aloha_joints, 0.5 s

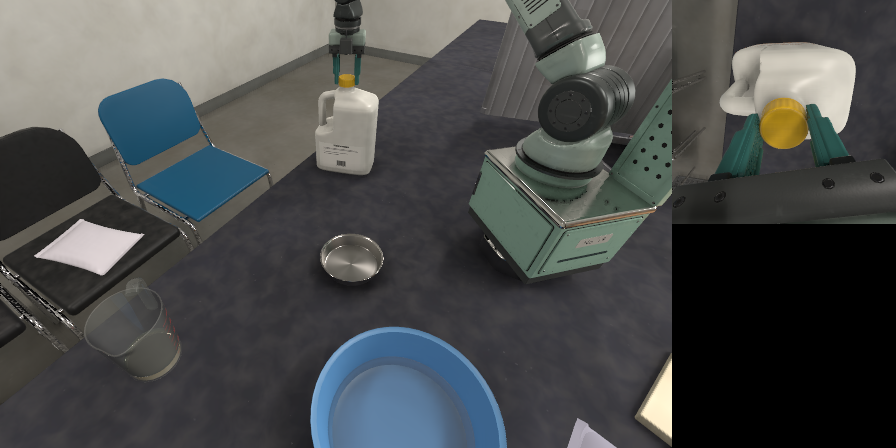R joints 68 44 23 75 -18 65 -114, 330 -500 285, -1 1 -100, -94 33 1, 47. Camera 593 459 651, -17 -71 -69, -97 23 0
[1.191, 0.770, 0.403, 1.318, -0.310, 1.129, -1.983, 0.50]

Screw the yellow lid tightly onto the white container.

[1.202, 0.764, 0.402, 1.340, -0.313, 1.101, -1.986, 0.39]
